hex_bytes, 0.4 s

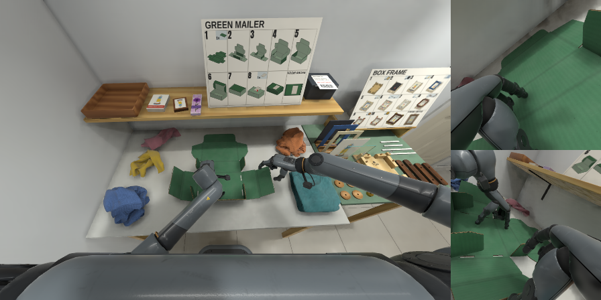R 200 618 337, -34 94 2, -74 -28 61, 45, tips 17 5 122, 27 89 123, 6 44 75, -13 40 67. L -74 700 369, 0 100 2, 12 2 -99, 68, tips 14 11 122, 29 -103 124, 6 -44 73, -13 -41 65. Base. Head 0 53. Camera 715, 0 80 60, 100 0 0

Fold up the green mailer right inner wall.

71C73495C7198BF6247F77FF7EB80980380D814800800800800800800800800800800800800724800800800800800800800800800800800800800800800800800
